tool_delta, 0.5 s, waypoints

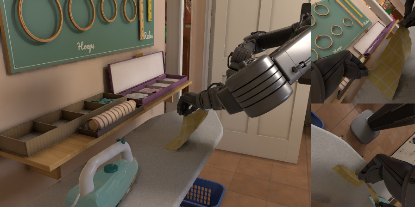R 244 327 1054, -80 58 15, 47 77 -44, 0, tips 12 35 105, 14 43 105, 4 43 107, -10 36 101, -23 39 91. L 108 327 920, -33 85 41, 42 52 -74, 0, tips 12 -35 105, 16 -44 106, 5 -40 106, -11 -38 102, -23 -40 92. Base. Camera 1366, 0 30 95, 100 0 0

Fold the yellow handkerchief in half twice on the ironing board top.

R480474480499515534500t504524489i502486494m500492496r500500500l500500500 L486446490488510521501t504476490i500514494m499507496r500500500l500499500 B500500500
